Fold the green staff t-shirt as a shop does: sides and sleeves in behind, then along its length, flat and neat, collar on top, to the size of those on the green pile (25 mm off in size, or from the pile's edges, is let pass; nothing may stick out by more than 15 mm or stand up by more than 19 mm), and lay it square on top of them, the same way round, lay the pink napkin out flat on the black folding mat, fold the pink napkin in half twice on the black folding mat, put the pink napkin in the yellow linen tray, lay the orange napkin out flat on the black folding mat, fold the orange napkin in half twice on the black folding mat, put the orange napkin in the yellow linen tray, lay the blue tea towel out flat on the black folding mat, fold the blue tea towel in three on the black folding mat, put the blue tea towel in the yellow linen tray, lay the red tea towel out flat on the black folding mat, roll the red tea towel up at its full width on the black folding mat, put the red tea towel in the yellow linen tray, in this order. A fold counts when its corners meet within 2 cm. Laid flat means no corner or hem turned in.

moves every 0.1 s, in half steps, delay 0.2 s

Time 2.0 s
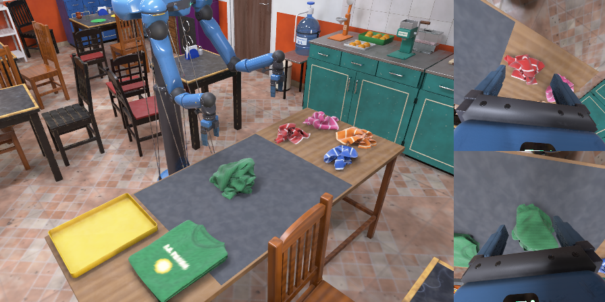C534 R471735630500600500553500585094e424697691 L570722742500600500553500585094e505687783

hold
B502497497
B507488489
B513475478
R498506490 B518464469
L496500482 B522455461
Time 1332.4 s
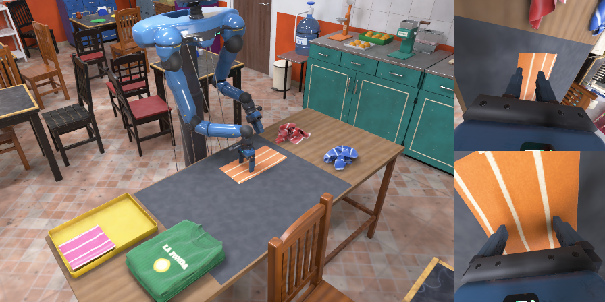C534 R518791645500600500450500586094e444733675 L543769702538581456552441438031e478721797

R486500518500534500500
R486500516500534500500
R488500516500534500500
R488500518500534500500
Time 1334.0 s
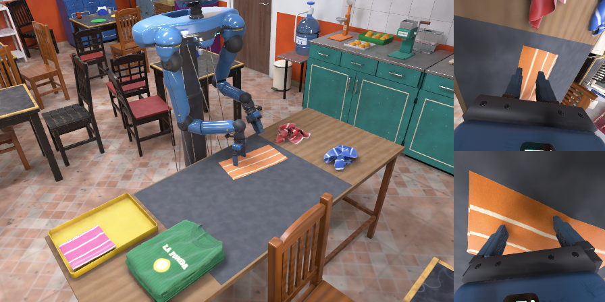C534 R509790660500600500550500587094e432736681 L543769702538581456552441438031e478721797

hold
hold
R500498506500514500500
R502498514500530500500
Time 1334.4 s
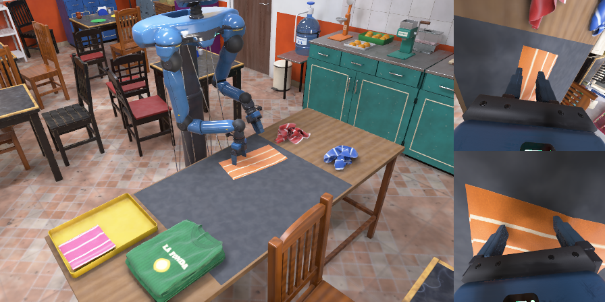C534 R508791661500600500557500582094e431736682 L543769702538581456552441438031e478721797

R500500516500534500500
R496502516500532500500
R488500518500520500500
R480498524
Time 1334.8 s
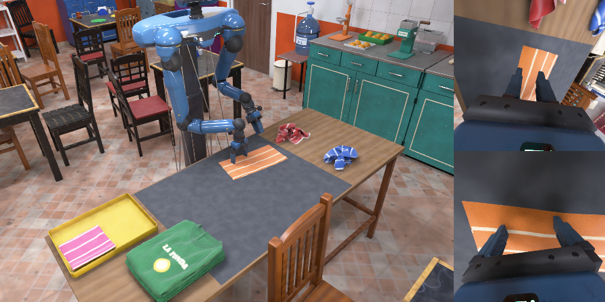C534 R508790664500600500573501569094e431736682 L543769702538581456552441438031e478721797

R472498530
R467500531
R472500526
R480500518
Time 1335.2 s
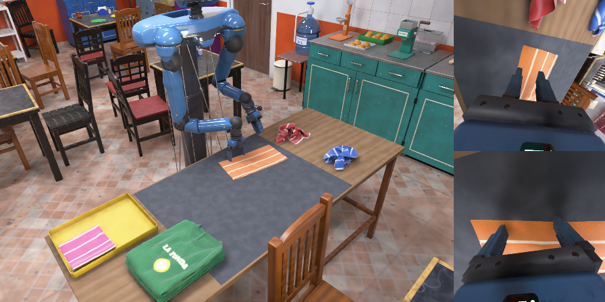C534 R503790670500600499577501564094e426736683 L543769702538581456552441438031e478721797

R488500510
hold
R500500500
hold
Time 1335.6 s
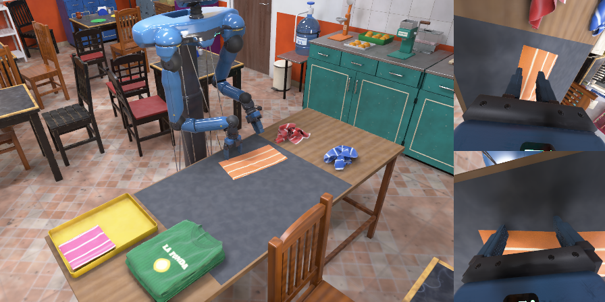C534 R499790673500600499576500565094e421736684 L543769702538581456552441438031e478721797

R502496500500498500500
R506472494500490500500
R510452490500480500500
R514464486500474500500
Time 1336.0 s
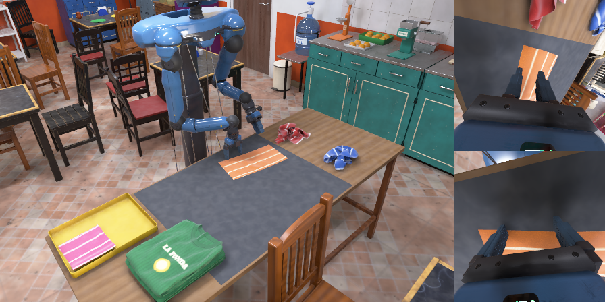C534 R500789673500600500575501566094e421736684 L543769702538581456552441438031e478721797

R516488482500470500500
R516500480500466500500
R516500478500466500500
R518500478500468500500
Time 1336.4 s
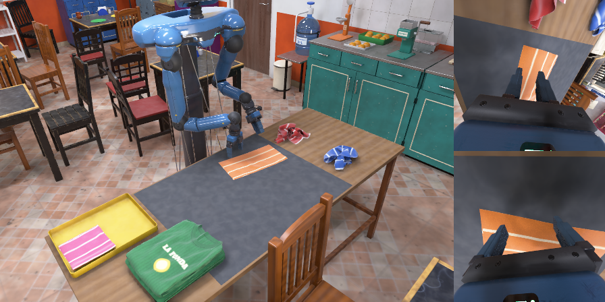C534 R503783670500600500560500580094e424736683 L543769702538581456552441438031e478721797

R518500478500468500500
R520500478500466500500
R520500478500466500500
R520500478500468500500
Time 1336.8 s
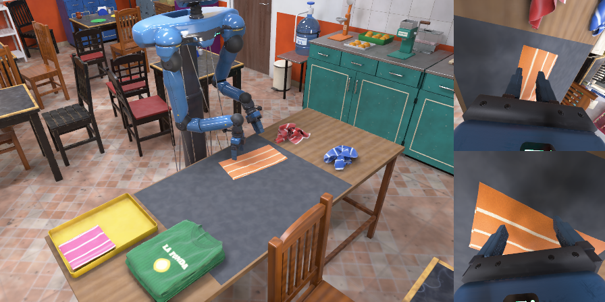C534 R507783665500600500537500593094e429736682 L543769702538581456552441438031e478721797

R520500478498468500500
R518500478498468500500
R518500478500466500500
R516500478500466500500
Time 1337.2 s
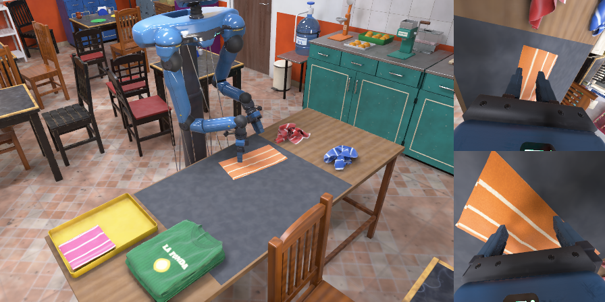C534 R511784660500600500513500599094e434735681 L543769702538581456552441438031e478721797

R516500480500468500500
R514502482500468500500
R514500484500468498500
R510500488500468498500
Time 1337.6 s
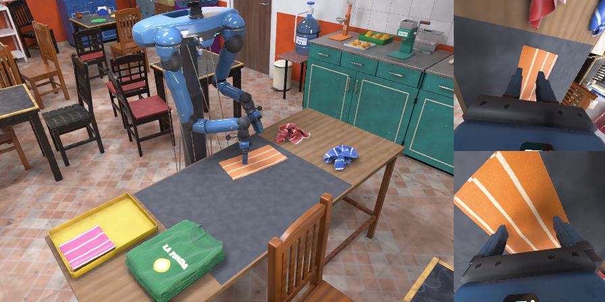C534 R515784655500600500487500599094e439734679 L543769702538581456552441438031e478721797

R508500490500466500500
R508502492500466500500
R506502496500470500500
R502508500498482500500
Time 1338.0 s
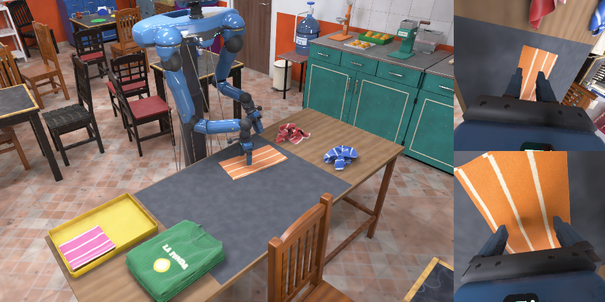C534 R517784653500600500462500592094e441734678 L543769702538581456552441438031e478721797

R500516500
R498522500500500500500
R500524500
R500522500
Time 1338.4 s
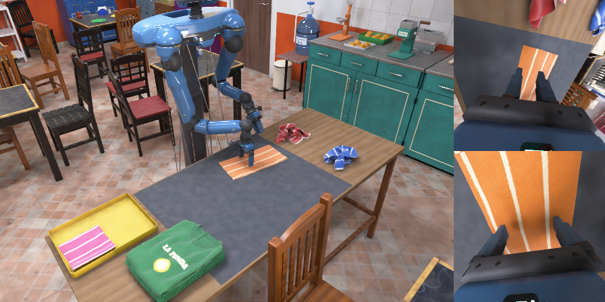C534 R518787652500600500451500587094e442734677 L543769702538581456552441438031e478721797

R500516500
hold
R498504500500502500500
R496504502500510500500
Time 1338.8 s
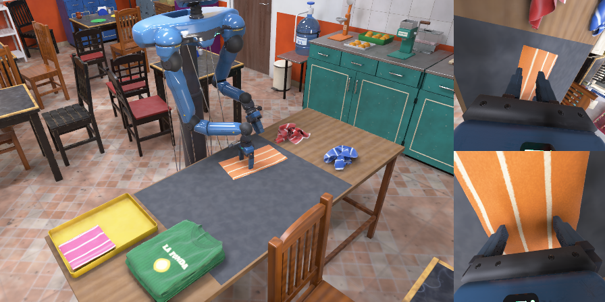C534 R518791652500600500452500588094e442734677 L543769702538581456552441438031e478721797

R492504506500520500500
R490504510500524500500
R488504512500524500500
R488504512500526500500
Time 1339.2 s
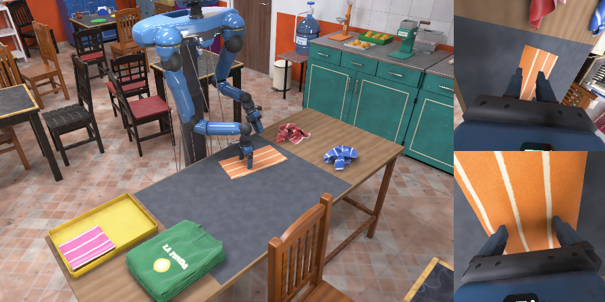C534 R517791653500600500460500592094e441734678 L543769702538581456552441438031e478721797

R486504514500528500500
R488504512500528500500
R490504510500526500500
R494504506500516500500
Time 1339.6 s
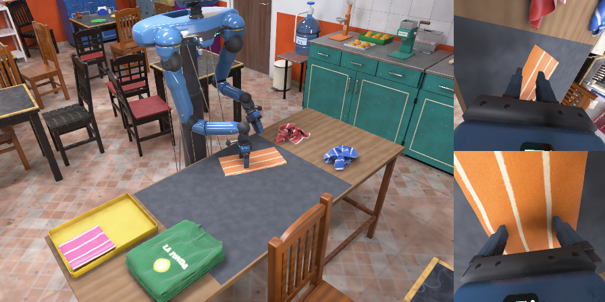C534 R515791655501600500479500598094e438735679 L543769702538581456552441438031e478721797

hold
R498504502500502502500
hold
hold
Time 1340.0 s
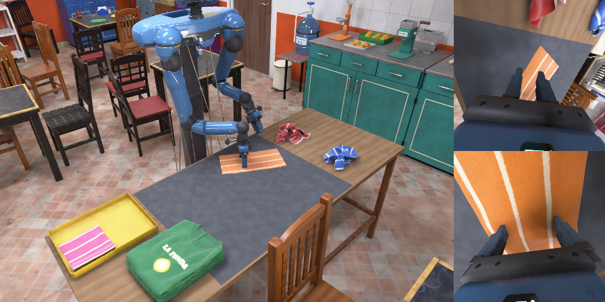C534 R514791656501600500489500599094e437735679 L543769702538581456552441438031e478721797

R498504506500510500500 L516492496504500504500
R498504512500518500500 L536486493508500506500
R496504520500522500500 L558476485508500508500
R496504526500522500500 L576470481510500508500
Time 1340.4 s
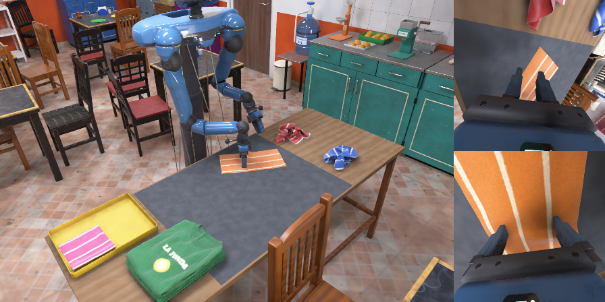C534 R514791657500600500494500600094e437735679 L545768702537582457553443437031e478722794

R496504528500522500500 L582468485510500508500
R496504528500522500500 L580470491510500508500
R498504528500522500500 L578474499508500506500
R500504526500522500500 L574480503508500506500
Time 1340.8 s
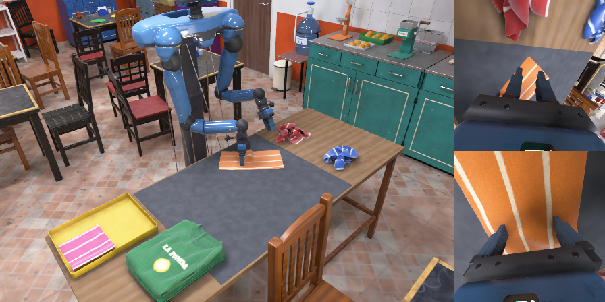C534 R513791662501600500510500599094e435735681 L561762699532587463557451434031e483731774

R500504524500520500500 L572484503508500506500
R500504524500520502500 L570488505508498506500
R502504524500522502500 L554492505508498506500
R504504524500522500500 L534494503506500504500
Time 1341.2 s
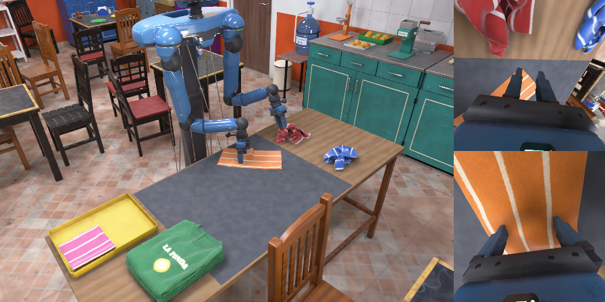C534 R513791667501600500525500597094e434735682 L578758699527591468559458431031e498736758

R506504524500522500500 L516496502504500502500
R506504524500522500500
R506504524500522500500
R508504524500522500500
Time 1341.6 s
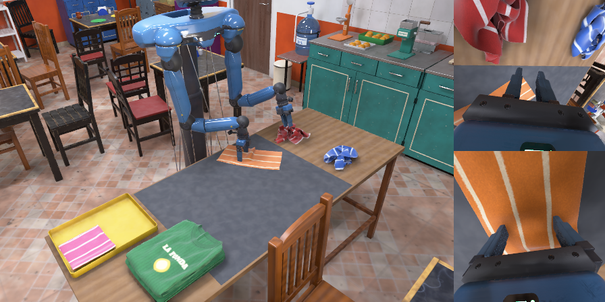C534 R514791672500600500541500591094e435735682 L584757699525593472560462429031e507736753

R510504524500522500500
R510504524500522500500
R514506524500522500500
R516506524500522500500
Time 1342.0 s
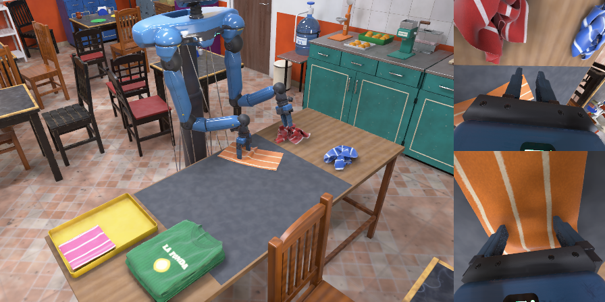C534 R516791677500600500555500583094e436735683 L584757699525593472560462430031e507736752

R518506524500524500500
R520506524500524502500
R516506522500522500500
R510506518500522500500
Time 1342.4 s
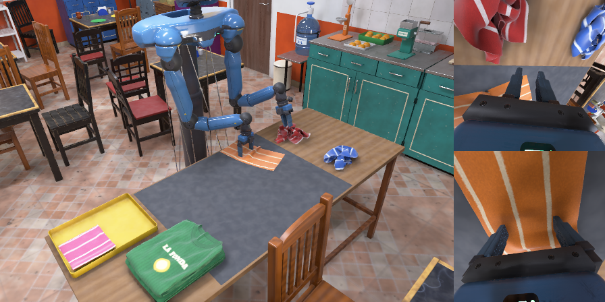C534 R519791682500600499569500572094e439735683 L584757699525593472560462430031e507736753

R500504514
R492504512 L500500500
R488504512
R486504514
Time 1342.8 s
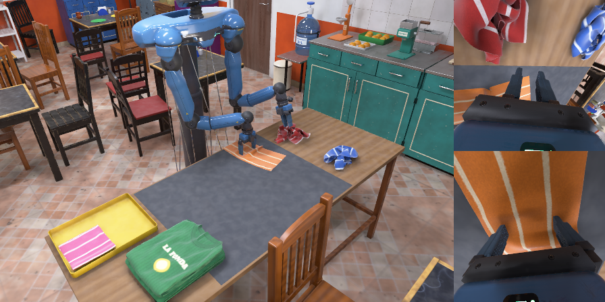C534 R521791686500600500577500564094e441734684 L584757699525593472560462430031e507736753

R486504512500498500500
R488504508
hold
hold
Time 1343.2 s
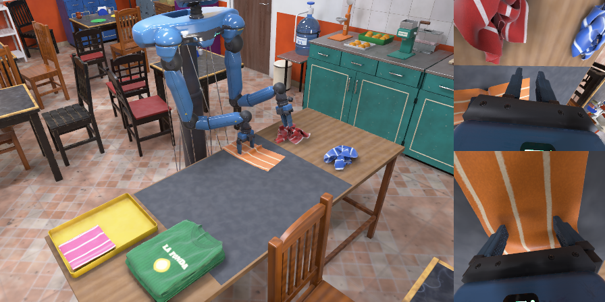C534 R519791688501600499576500564094e439735684 L584757700525593472560462430031e507736753

R498504502
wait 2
R496478500
R496456496500498502500 L500500500500500500504
R500454488496486498500 L498500496498500498500
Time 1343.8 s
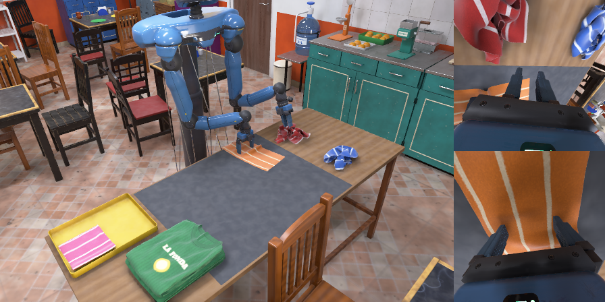C534 R518791688501600499576500565094e438735685 L584757699525593472560462430031e507736753

R500466480490474496500 L494502492496500496508
R498474472488470496500 L488504490494500496500
R497476464488468496494 L484504486494500496504
R495480458488468496500 L480506482494500496500
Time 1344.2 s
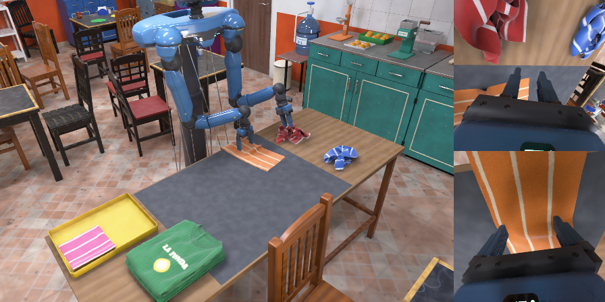C534 R518782686502600496569502572094e438735684 L584757699526592470560460430039e506736753

R497484454488470494500 L476508480494500494504
R497486454488470494500 L474510478494500494500
R495488456486468496500 L472510476494500496504
R497490458486468496500 L474510476494500496500
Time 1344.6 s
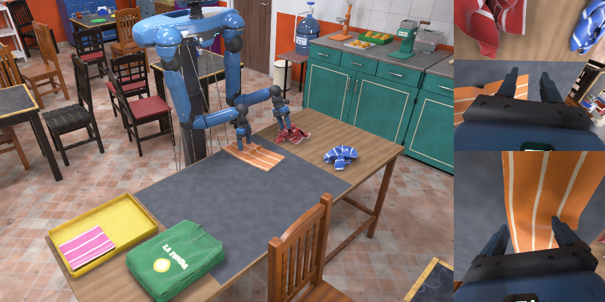C534 R517778677508599488550506586088e434735684 L579759695529589466558455432047e501736756

R497494460488470494500 L474510474494502496503
R497496462484472496500 L472510472492502496500
R497496460480474496500 L470510470490502496503
R497498460478474496500 L465512467490504496500
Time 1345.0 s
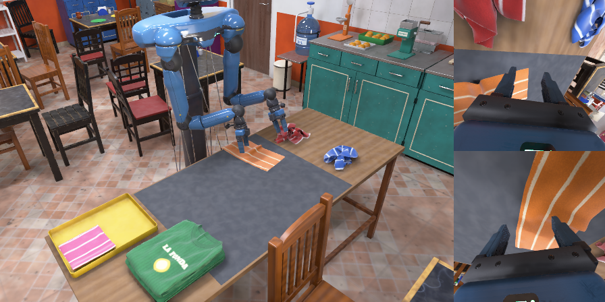C534 R516775667515597482528513595088e430736683 L574761689532587462556450434054e497735760

R499498458478474496500 L461514463490504496504
R497498458478474496500 L457514459490504496500
R497498458478474496497 L455514455488504498503
R497498458478474496507 L453516453488504498500
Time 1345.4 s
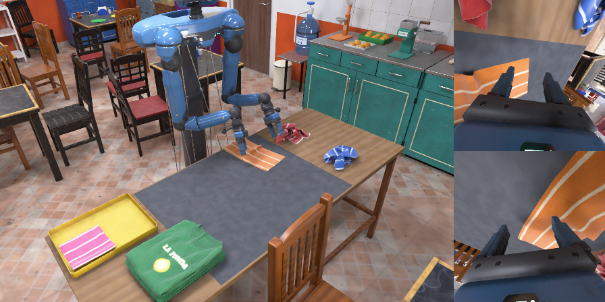C534 R516775658523593471509528596088e424736684 L566764682534583456553444436061e494735766

R499498458478474494500 L453516453490504496503
R499498462478474494500 L453516453490504496500
R499498464478474496490 L451518455490504498504
R501496466478474496495 L453516457488502498500
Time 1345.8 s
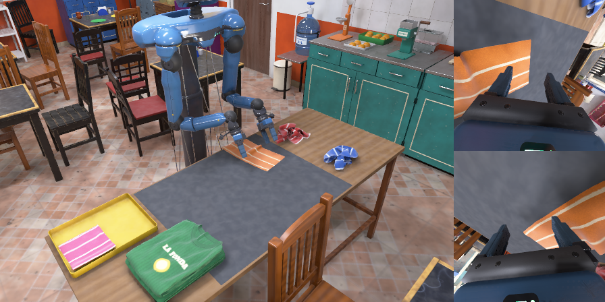C534 R515775649533586462491543590088e418736685 L556767672535578448550438440067e495734770

R501496468478474496500 L457514457488502496503
R500496472478474496500 L461512461490504496500
R500496474478474496506 L465510467490504498503
R500496478478474494500 L470510472490504498500
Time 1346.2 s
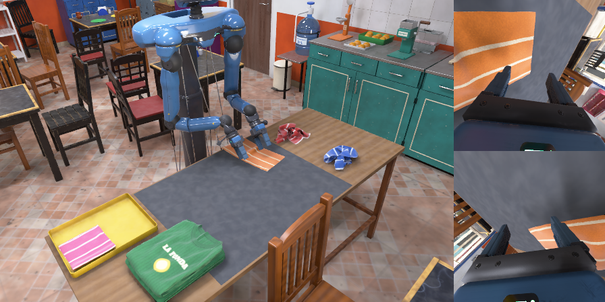C534 R515774641544578456475558578084e412735686 L545771662536573442547432444074e499734772

R500498484478474494500 L476508476490504496504
R502498488478474496500 L484504482488504496500
R502496492480476496500 L490502490490504498500
R502496498488486496500 L494500496
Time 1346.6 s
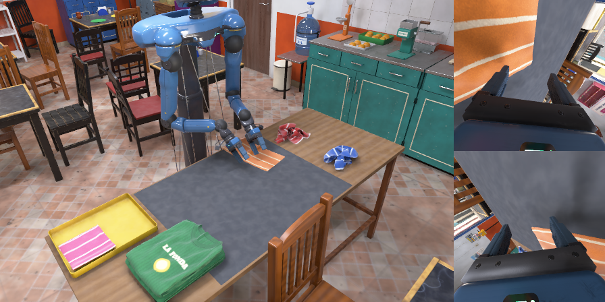C534 R515773636556569454464571561080e407734689 L539773655537567435544426448081e501734772

L498500500498502500500
L500500500
hold
hold
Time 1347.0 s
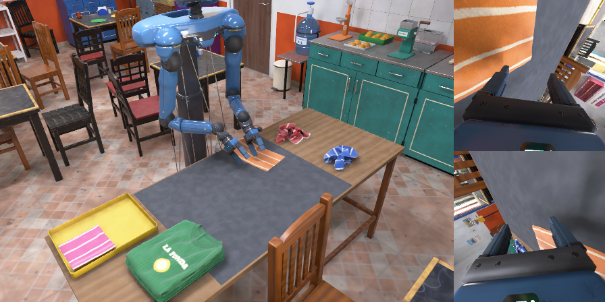C534 R516773635563563454459577549080e404734691 L537773654536563432542424451081e501734773

hold
B498501500
B490503500
B480505500
R496496506498500500500 B470508501
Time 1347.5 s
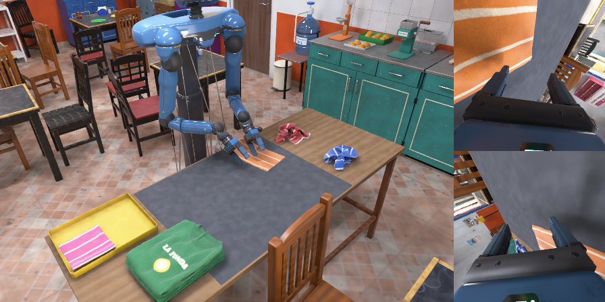C534 R516773636563563454459577550080e404734691 L537774654536564431542424451081e501734773

L496494508 B460511501
B452513500
B446515500
B441516501
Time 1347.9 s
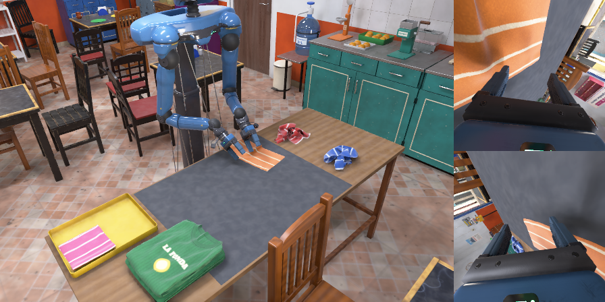C534 R509773650562563454459577549080e398734703 L531774668536564432542424451081e495734785

B438517501
B437517501
B438517501
B439516500
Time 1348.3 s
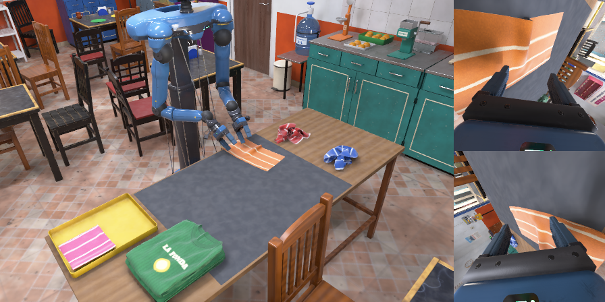C534 R497773675563563454459577549080e387734727 L519773694536563432542424451081e484734809

B443516500
B449514501
B457512501
B465510500
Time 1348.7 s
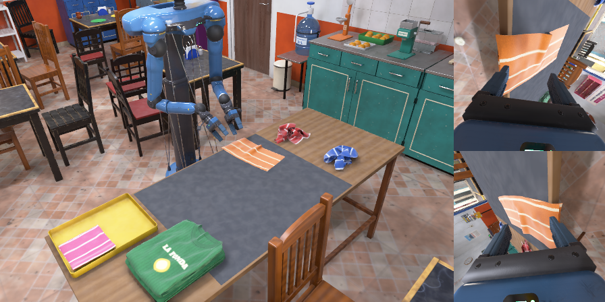C534 R486772700563563454459577549080e375734752 L507773719536563431542423451081e472734834

B474507500
B484504500
hold
hold
